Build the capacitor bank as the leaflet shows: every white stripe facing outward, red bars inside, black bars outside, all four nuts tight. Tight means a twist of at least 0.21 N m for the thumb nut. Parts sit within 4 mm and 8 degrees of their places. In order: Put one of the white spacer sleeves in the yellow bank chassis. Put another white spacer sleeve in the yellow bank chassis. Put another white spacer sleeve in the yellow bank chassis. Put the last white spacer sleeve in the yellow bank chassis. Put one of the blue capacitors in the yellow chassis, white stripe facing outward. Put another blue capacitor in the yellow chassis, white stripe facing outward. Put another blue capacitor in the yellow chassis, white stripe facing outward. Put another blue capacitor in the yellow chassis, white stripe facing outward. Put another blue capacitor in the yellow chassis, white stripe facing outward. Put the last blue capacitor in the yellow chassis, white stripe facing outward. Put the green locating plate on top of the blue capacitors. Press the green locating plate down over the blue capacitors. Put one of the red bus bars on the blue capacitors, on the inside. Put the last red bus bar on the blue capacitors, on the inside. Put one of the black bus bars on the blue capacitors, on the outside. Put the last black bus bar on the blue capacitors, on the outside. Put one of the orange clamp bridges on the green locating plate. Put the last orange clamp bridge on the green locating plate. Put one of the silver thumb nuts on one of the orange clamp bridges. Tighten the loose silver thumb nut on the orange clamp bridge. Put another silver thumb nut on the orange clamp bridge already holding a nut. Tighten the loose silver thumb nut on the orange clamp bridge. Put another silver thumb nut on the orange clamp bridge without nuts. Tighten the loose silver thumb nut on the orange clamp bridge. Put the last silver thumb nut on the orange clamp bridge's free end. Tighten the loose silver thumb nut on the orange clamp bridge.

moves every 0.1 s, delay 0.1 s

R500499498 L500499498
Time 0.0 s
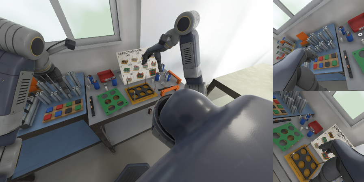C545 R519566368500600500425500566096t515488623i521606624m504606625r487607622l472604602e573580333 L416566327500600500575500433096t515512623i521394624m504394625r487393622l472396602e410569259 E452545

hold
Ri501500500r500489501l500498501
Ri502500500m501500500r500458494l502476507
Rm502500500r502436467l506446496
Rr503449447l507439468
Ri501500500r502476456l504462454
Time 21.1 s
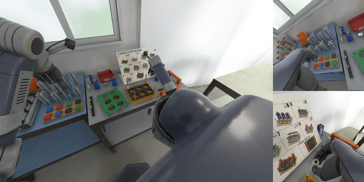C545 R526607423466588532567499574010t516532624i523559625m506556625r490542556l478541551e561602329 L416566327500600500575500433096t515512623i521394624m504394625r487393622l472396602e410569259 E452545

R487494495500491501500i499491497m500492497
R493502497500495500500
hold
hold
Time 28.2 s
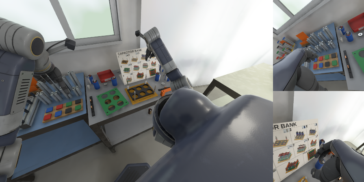C545 R521578422480595524557491582029t516525624i524569626m506569625r490540566l479539560e558580342 L416567327500600500575500433096t515512623i521394624m504394625r487393622l472396602e410569259 E452545

R500500499
R500499499
R500497498 L500498498
R501490498e499493500 L500491498e500492500
R500482498e499484500 L500483498e500483500
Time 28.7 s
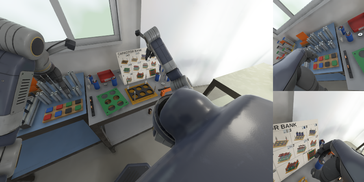C545 R521578422480595524557491582029t516525624i524569626m506569625r490540566l479539560e558579342 L416566327500600500575500433096t515512623i521394624m504394625r487393622l472396602e410568259 E452545

R500477498e499478501 L500477498e501478500
R500477498e499478501 L500477498e501478501
R500479499e499480501 L500479498e501480501
R500485499e499485500 L501486498e500485500
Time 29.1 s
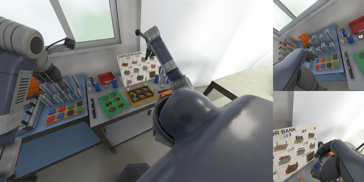C545 R521577422480595524557491582029t516525624i524569626m506569625r490540566l479539560e558579343 L416566327500600500575500433096t515512623i521394624m504394625r487393622l472396602e410568259 E452545

L500494499
hold
L500500498
hold
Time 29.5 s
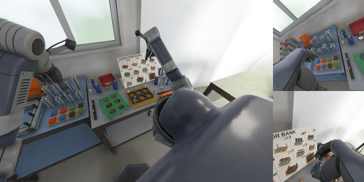C545 R521578422480595524557491582029t516525624i524569626m506569625r490540566l479539560e558580342 L416567327500600500575500433096t515512623i521394624m504394625r487393622l472396602e410569259 E452545

hold
B501499500
B506493500
B515483499
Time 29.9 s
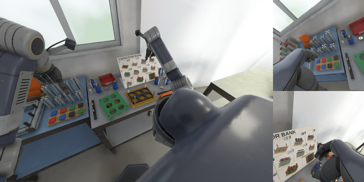C545 R521577422480595525557491582029t516525624i524569626m506569625r490540566l479539560e558581344 L416566327500600500575500433096t515512623i521394624m504394625r487393622l472396602e410569260 E452545

B525472498
B532463497
B537458497
B540455497
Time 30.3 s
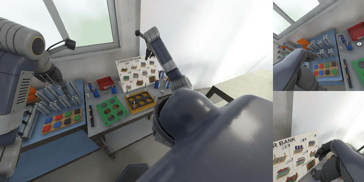C545 R520578423480595524557491582029t516525624i524569626m506569625r490540566l479539560e558580343 L416567327500600500575500433096t515512623i521394624m504394625r487393622l472396602e410569259 E452545

B539456497
B536459497
B531465498
B524473498
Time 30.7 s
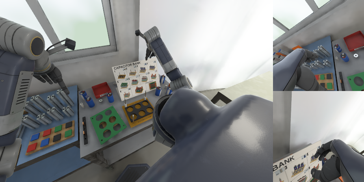C545 R521578421480595524557491582029t516525624i524569626m506569625r490540566l479539560e558580339 L416567326500600500574500433096t515512623i521394624m504394625r487393622l472396602e410569255 E452545

B514483499
B505494500
hold
hold
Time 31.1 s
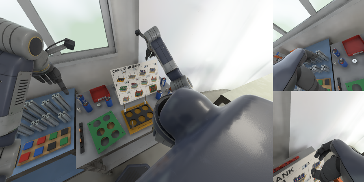C545 R521578421480595524557491582029t516525624i524569626m506569625r490540566l479539560e558580341 L416566326500600500575500433096t515512623i521394624m504394625r487393622l472396602e410569257 E452545

hold
hold
hold
hold
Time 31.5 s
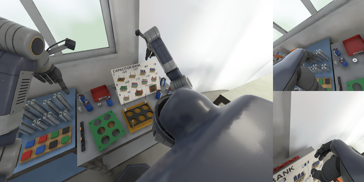C545 R521578422480595524557491582029t516525624i524569626m506569625r490540566l479539560e558580342 L416567327500600499575500433096t515512623i521394624m504394625r487393622l472396602e410569258 E452545

hold
hold
hold
R506507498500496500500t499497500i500503499m500504500
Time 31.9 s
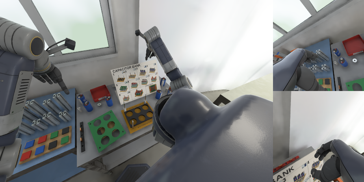C545 R521577422480595525557491582029t516525624i524569626m506569625r490540566l479539560e558580343 L416566327500600500575500433096t515512623i521394624m504394625r487393622l472396602e410569259 E452545

R514517497499491499500
R523525495498487499500i500503500m500503500
R528530493498484499500
R530533492498483498500
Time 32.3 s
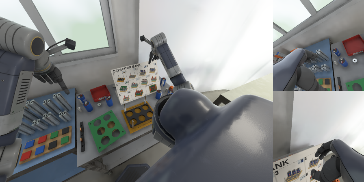C545 R529588420478596518541492591036t515522624i524572625m506572625r490540566l479539560e565589335 L416566327500600500575500433096t515512623i521394624m504394625r487393622l472396602e410569259 E452545

R530534492498482498500e517520475
R529535492498482498500e515517476
R529536492498482497500
R529536493498482497500
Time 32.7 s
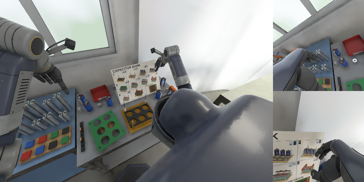C545 R542604417478597508514495599036t515522624i524572626m506572625r490540566l479539560e572598324 L416566327500600500575500433096t515512623i521394624m504394625r487393622l472396602e410569259 E452545

R530534493498482497500
R530534492499482497500
R530534492499481497500
R529534493499481497500
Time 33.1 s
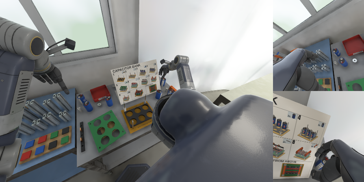C545 R555620415481598500487497599036t515522624i524572626m506572625r490540566l479539560e574602318 L416566327500600500575500433096t515512623i521394624m504394625r487393622l472396602e410569259 E452545

R528534493499482497500
R527534493500482497500e503497499
R525533493500483497500
R522528493500486497500
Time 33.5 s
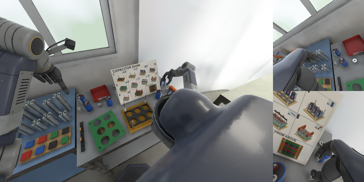C545 R568637412486599494458500591036t515522624i524572626m506572625r490540566l479539560e574601318 L416566327500600500575500433096t515512623i521394624m504394625r487393622l472396602e410569259 E452545

R516520494501489498500
R508510496501493499500
hold
R500499498500500499500
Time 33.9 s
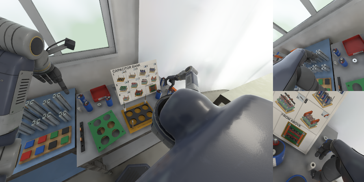C545 R571641411487599493451500587036t515522624i524572626m506572625r490540566l479539560e574600319 L416566327500600500575500433096t515512623i521394624m504394625r487393622l472396602e410569259 E452545

hold
hold
R500508499
R500518499
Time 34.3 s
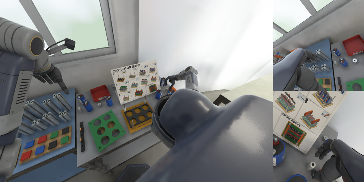C545 R571642411488599493451500587036t515522624i524572626m506572625r490540566l479539560e574601319 L416566327500600500575500433096t515512623i521394624m504394625r487393622l472396602e410569259 E452545

R499520499
R500516499
R500509498
R500503498
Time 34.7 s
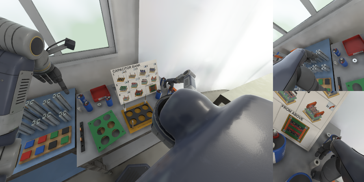C545 R571650411488599493451500587036t515522624i524572626m506572625r490540566l479539560e572603319 L416566327500600500575500433096t515512623i521394624m504394625r487393622l472396602e410569259 E452545

hold
hold
Rt500504500i500495500m500496500
Rt500505500m500495500
Rt500505500i500494500
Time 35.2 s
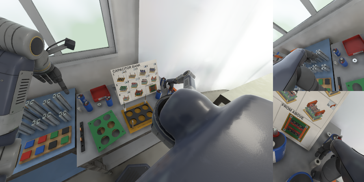C545 R571650411488599493451500587030t515524624i524569626m506569625r490540566l479539560e572603319 L416566327500600500575500433096t515512623i521394624m504394625r487393622l472396602e410569259 E452545

Rt500504500i500494500m500495500
Rt500504500i500494500m500495500
Ri500494500m500495500
Rt500504500i500494500m500495500
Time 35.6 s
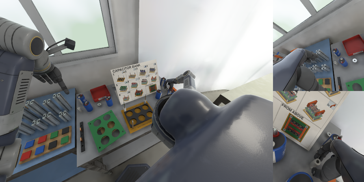C545 R571650411488599493451500587020t515529624i524563626m506564625r490540566l479539560e572603319 L416566327500600500575500433096t515512623i521394624m504394625r487393622l472396602e410569259 E452545

Rt500504500i500494500m500495500
Rt500504500i500494500m500495500
Rt500499500i500499499m500495500
Rm500495500
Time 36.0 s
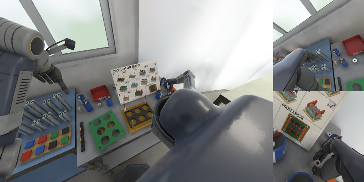C545 R571650411488599493451500587013t515531625i524558627m506559626r490540566l479539560e572603319 L416566327500600500575500433096t515512623i521394624m504394625r487393622l472396602e410569259 E452545

Rt501508498i499494498m500498499l500500499
Rt501515496i499492498m500498498r500500497l501500497
Rt501513497m500499498
Rt501512497i498492498m500497498r500500497l501501497
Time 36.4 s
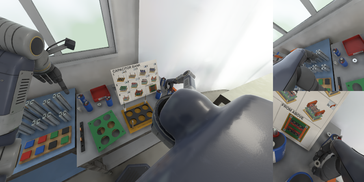C545 R571650411488599493451500587011t515532624i525557626m506558625r490540564l479539558e572603319 L416566327500600500575500433096t515512623i521394624m504394625r487393622l472396602e410569259 E452545

Rm500496498r500500497l501501497
hold
R500497499t502512497i498491497r500500497l500500498
R499489499500499500500r500500497l500500498
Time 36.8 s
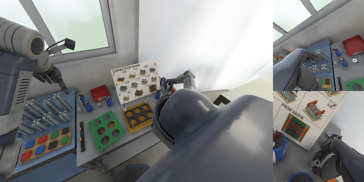C545 R571650411488599493451500587011t514532624i524557626m506558625r490540561l479540555e572602319 L416566327500600500575500433096t515512623i521394624m504394625r487393622l472396602e410569259 E452545

R497478497500498500500t502513496l500500498
R490470487500494500500m499495498r500501497l500501498e508496495
R482466477500488500500i498490496e509498490
R476463471500484500500t502514496l500501499e508499491
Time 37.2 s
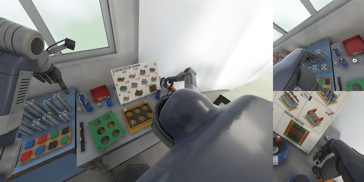C545 R568640408489599492445500584010t515532624i524557626m506558625r491541558l479540552e575602316 L416566327500600500575500433096t515512623i521394624m504394625r487393622l472396602e410569259 E452545

R473463469500482501500t502515495i497489496m500494497r499501499l500501499e502502495
R472464468499482501500e498504499
R472464467499482501500r499501499l500501499
R472464466499482500500r500501499
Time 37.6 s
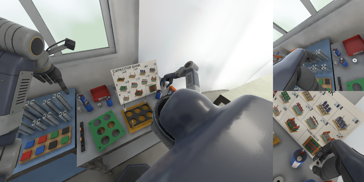C545 R557625395491599490426500567009t515533624i524557626m506558625r490542557l478541551e576603314 L416566327500600500575500433096t515512623i521394624m504394625r487393622l472396602e410569259 E452545

R473464466500481500500
R473464466500481501500e504491504
R473464466499482501500e506487505
R473464467499482501500e504487508
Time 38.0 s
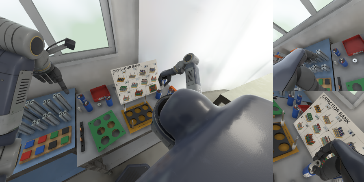C545 R544608379495599488409500541009t515533624i524557626m506558625r490543556l478542551e578600315 L416566327500600500575500433096t515512623i521394624m504394625r487393622l472396602e410569259 E452545

R474465467499481501500e501488511
R473471467499481500500e500490510
R472479467499481500500e503489506
R472490467499481501500e504492502
